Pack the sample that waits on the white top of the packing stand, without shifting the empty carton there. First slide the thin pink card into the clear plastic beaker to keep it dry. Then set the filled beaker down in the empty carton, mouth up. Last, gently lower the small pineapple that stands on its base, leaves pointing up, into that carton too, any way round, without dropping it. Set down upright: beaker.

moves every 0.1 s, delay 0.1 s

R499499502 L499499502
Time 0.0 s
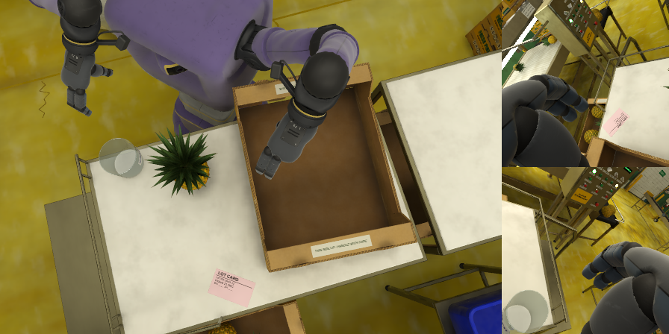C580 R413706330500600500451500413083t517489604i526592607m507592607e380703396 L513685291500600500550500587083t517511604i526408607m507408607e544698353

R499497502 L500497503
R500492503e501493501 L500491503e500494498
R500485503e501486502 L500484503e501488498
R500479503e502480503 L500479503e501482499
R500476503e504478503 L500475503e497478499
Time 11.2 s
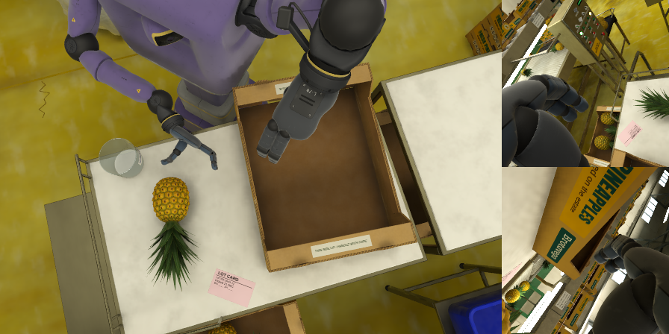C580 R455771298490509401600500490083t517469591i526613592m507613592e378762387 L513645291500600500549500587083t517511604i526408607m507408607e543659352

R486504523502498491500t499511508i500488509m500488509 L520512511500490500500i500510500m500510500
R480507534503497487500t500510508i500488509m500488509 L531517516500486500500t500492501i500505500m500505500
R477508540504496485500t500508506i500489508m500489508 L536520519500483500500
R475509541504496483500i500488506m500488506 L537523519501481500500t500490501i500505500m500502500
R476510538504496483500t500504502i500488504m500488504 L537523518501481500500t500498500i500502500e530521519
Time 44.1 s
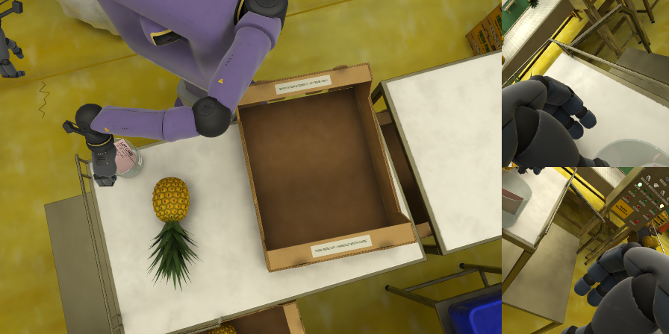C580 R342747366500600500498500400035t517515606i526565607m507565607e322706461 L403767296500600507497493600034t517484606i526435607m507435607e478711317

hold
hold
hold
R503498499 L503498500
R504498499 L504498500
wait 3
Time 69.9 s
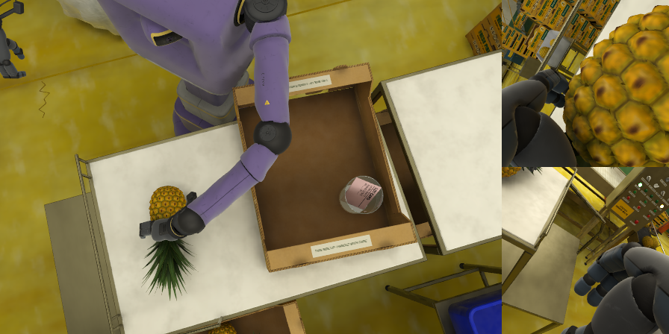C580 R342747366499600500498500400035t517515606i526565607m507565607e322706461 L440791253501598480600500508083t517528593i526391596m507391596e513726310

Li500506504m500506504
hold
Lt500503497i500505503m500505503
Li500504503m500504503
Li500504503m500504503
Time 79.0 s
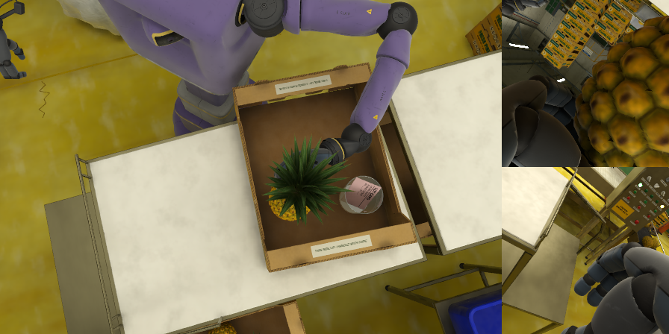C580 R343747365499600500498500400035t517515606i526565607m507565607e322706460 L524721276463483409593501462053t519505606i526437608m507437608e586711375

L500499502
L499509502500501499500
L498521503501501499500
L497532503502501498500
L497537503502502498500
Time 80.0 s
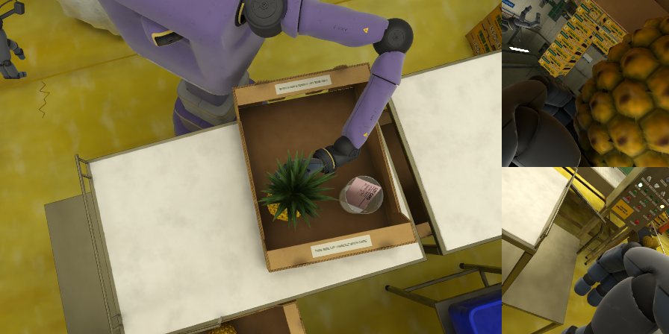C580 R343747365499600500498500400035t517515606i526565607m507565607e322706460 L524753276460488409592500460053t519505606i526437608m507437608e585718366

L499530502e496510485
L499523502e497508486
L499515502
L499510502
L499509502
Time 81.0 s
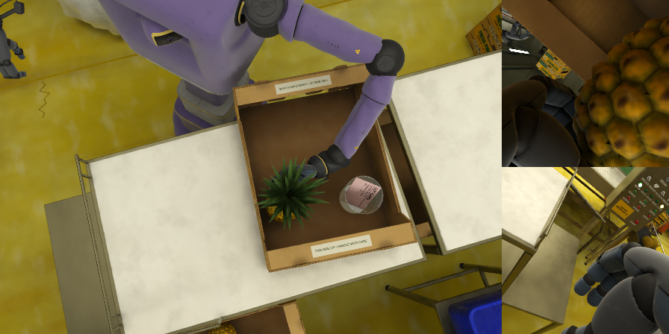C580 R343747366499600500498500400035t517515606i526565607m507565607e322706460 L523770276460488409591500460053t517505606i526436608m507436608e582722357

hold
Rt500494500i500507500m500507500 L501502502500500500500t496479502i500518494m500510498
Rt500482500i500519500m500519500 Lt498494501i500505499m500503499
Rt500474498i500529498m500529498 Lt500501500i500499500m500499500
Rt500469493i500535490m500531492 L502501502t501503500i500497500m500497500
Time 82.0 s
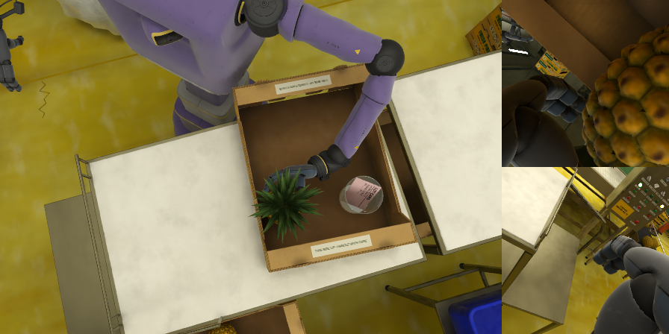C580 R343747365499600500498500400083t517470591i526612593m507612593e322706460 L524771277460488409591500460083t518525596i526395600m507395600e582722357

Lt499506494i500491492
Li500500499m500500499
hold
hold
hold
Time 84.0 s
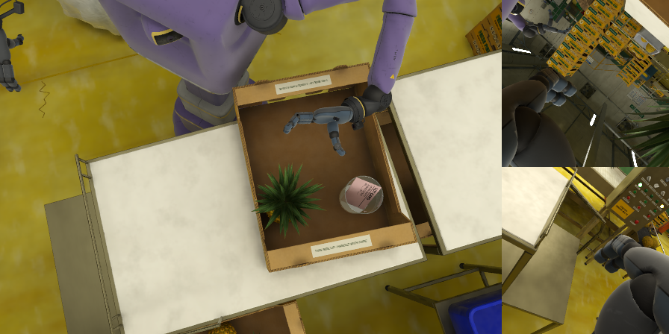C580 R342747366499600500498500400083t517469590i526613592m507613592e322705460 L540725306460488409591500460083t517531590i526387592m507387592e583696401

L502486504500500500500
L501495502
hold
hold
hold
hold
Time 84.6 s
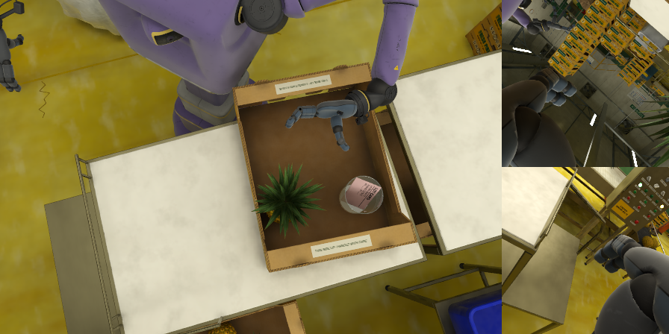C580 R343747365499600500498500400083t517469590i526613592m507613592e322705460 L540723306460489409591500460083t517531590i526387592m507387592e582694403

R499499502
hold
R499499502
hold
hold
hold
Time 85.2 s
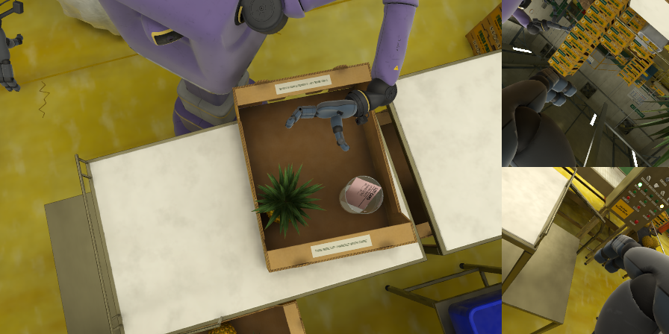C580 R342747366499600500498500400083t517469590i526613592m507613592e322706461 L540723306460489409591500460083t517531590i526387592m507387592e582694403

hold
hold
hold
hold
hold
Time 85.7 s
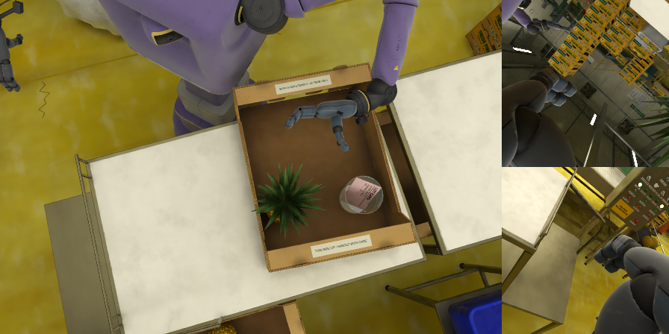C580 R342747366499600500498500400083t517469590i526613592m507613592e322706461 L540723306460489409591500460083t517531590i526387592m507387592e582694403

hold
hold
hold
hold
hold
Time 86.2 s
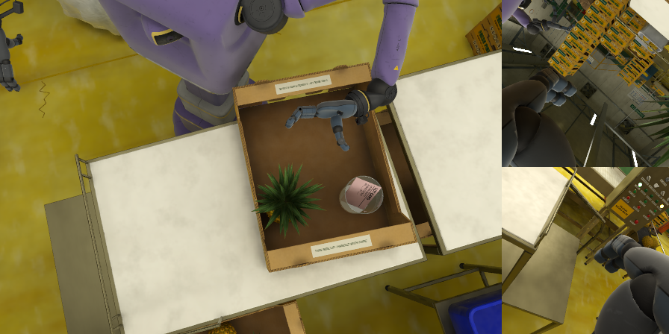C580 R342747366499600500498500400083t517469590i526613592m507613592e322706461 L540723306460489409591500460083t517531590i526387592m507387592e582694403

hold
hold
hold
hold
hold
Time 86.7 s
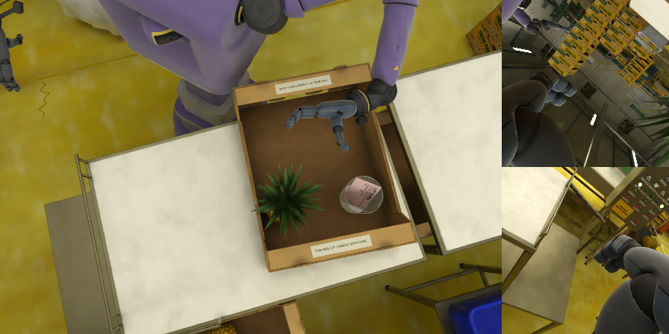C580 R342747366499600500498500400083t517469590i526613592m507613592e322706461 L540723306460489409591500460083t517531590i526387592m507387592e582694403

done
